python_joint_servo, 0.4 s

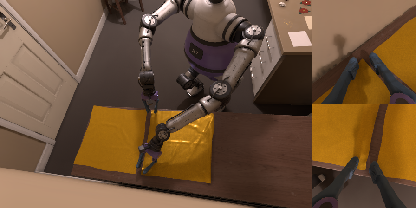R joints 98 -11 -113 47 109 -53 -169, 628 132 834, 30 30 -91, 71 -71 -1, 26. L joints 81 21 -94 33 42 -30 -122, 851 356 835, 85 21 -48, 23 -97 0, 27. Torso joints 104. Camera 754 577 1688, -17 -47 -87, -79 59 -17
right.servo_j([1.719, -0.200, -1.973, 0.822, 1.898, -0.933, -2.941])
right.gripper.move(0.026)
left.servo_j([1.420, 0.367, -1.633, 0.579, 0.735, -0.532, -2.132])
left.gripper.move(0.027)
torso.move(0.104)

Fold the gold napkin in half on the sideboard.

right.servo_j([1.686, -0.209, -1.978, 0.804, 1.873, -0.918, -2.935])
right.gripper.move(0.020)
left.servo_j([1.389, 0.348, -1.638, 0.541, 0.688, -0.482, -2.093])
left.gripper.move(0.021)
